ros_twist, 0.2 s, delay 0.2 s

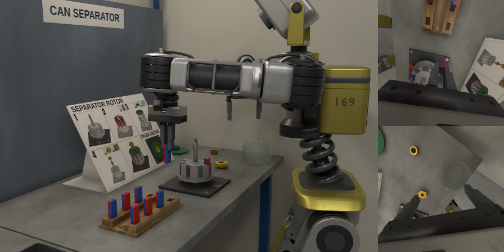R 203 -442 1001, 0 0 -100, -90 -44 0, 110. L 407 -43 972, 0 1 -100, 96 -29 0, 11. Base. Camera 114 1056 1248, 20 -96 -19, -98 -20 0

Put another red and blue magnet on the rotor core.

right_twist: {linear: {x: 0.000, y: 0.000, z: 0.000}, angular: {x: 0.00, y: 0.00, z: 0.00}}
right_gripper: {position: 0.110}
left_twist: {linear: {x: -0.057, y: -0.175, z: -0.019}, angular: {x: 0.00, y: 0.00, z: 0.00}}
left_gripper: {position: 0.000}
cmd_vel: {linear: {x: 0.000, y: 0.000}, angular: {z: 0.00}}
